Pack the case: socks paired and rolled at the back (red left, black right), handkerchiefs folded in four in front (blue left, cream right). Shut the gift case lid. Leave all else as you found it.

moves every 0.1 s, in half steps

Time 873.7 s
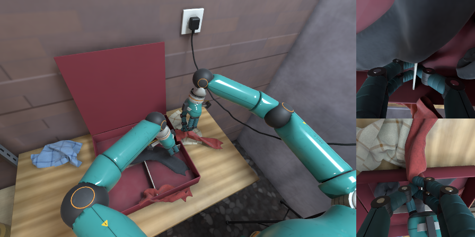C548 R521644367485597483546492412000t500496645i512503646m488501646e600605356 L509668354530594515454501589000t500506643i512493645m488492645e461605278

hold
hold
hold
hold
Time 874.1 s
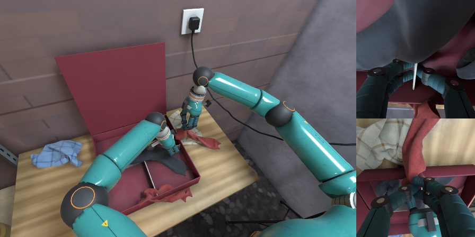C548 R521643367484597483546492412000t500496645i512503646m488501646e599604356 L509668354530594515455501589000t500506643i512493645m488492645e461605278

hold
hold
hold
hold
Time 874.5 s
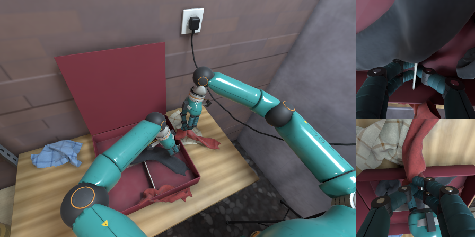C548 R521643367484597483546492412000t500496645i512503646m488501646e599604356 L509668354530594515455500589000t500506643i512493645m488492645e461605278

R502486500
R502474502
R500480502
hold
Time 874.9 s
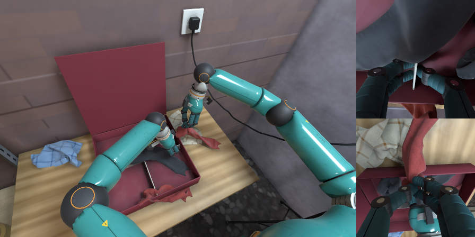C548 R521639367484597483546492412000t500496645i512503646m488501646e599602356 L509668354530594515454500589000t500506643i512493645m488492645e461605278

hold
hold
hold
hold
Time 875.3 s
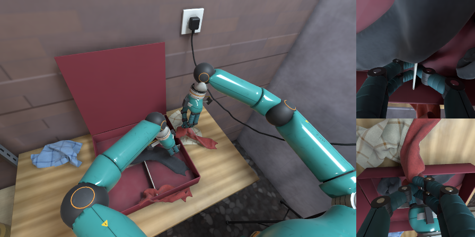C548 R521639367484597483546492412000t500496645i512503646m488501646e599602356 L509668354530594515454500589000t500506643i512493645m488492645e461605278

R500486500 L500502500
R500476500 L500504500
R500482498
hold
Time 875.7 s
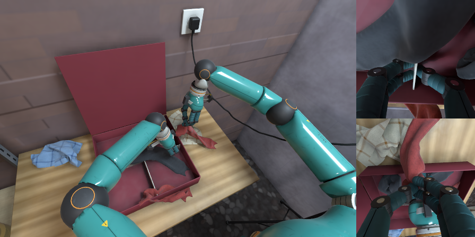C548 R521636367484597483546492412000t500496645i512503646m488501646e598600355 L509668354530594515454500589000t500506643i512493645m488492645e461605278

hold
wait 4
R500490500 L500506500
R500484500 L500510500
R500488500
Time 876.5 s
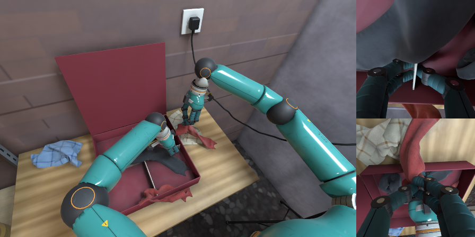C548 R521634367484597483546492412000t500496645i512503646m488501646e598599355 L509669354530594515454500589000t500506643i512493645m488492645e461605278

hold
R500500502
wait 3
R498502502
hold
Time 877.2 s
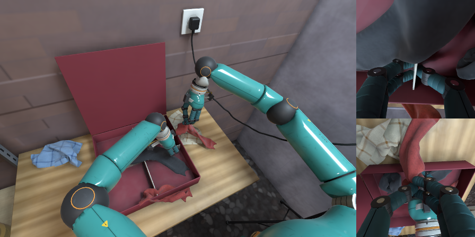C548 R521634367484597483546492412000t500496645i512503646m488501646e598599355 L509669354530594515454500589000t500506643i512493645m488492645e461605278

R498502502
hold
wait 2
R518480502
R536460505 L498506498
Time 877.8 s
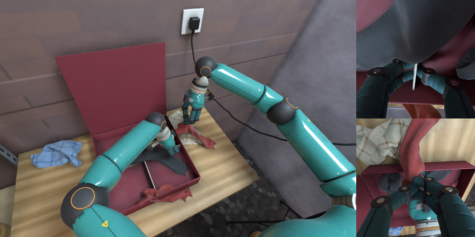C548 R522632367485597483547492412000t500496645i512503646m488501646e599598355 L509669354530594515454500589000t500506643i512493645m488492645e461605278

R544450509 L498504498
R542452509 L500504500
R540452509e530468505 L500502500
R538450509e532458501 L500500500
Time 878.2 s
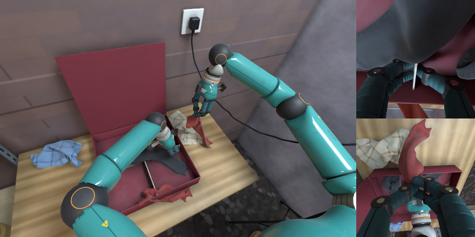C548 R531622369484597484546493412000t500496645i512503646m488501646e606593357 L509668354530594515454500589000t500506643i512493645m488492645e461605278

R538452509504500502500e538462501 L500500500
R538456509510498506500
R538456509512496508500
R538454509514496508500
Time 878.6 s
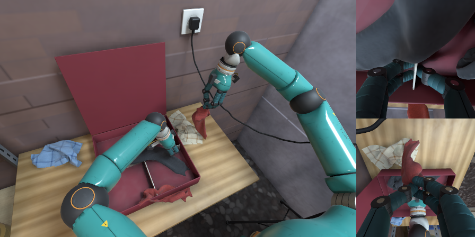C548 R540611371480597489548500412000t500496645i512503646m488501646e615587358 L509668354530594515454500589000t500506643i512493645m488492645e461605278

R540456509514496506500
R542454509512496506500
R542454509512498506500e548476497
R538458509512498506500e550466491
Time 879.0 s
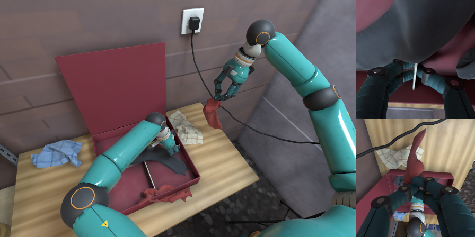C548 R549601373475597498550511414000t500496645i512502646m488501646e625583358 L509668354530594515454501589000t500506643i512493645m488492645e461605278

R524474505508498504500e534476493
hold
hold
hold
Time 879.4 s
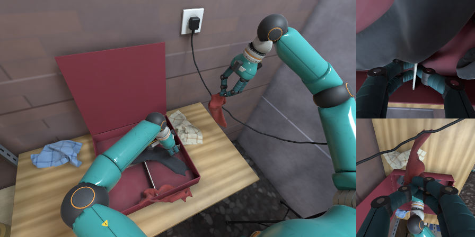C548 R551598374474596502550515415000t500496645i512502646m488501646e629580357 L509668354530594515455501589000t500506643i512493645m488492645e461605278

hold
hold
hold
hold
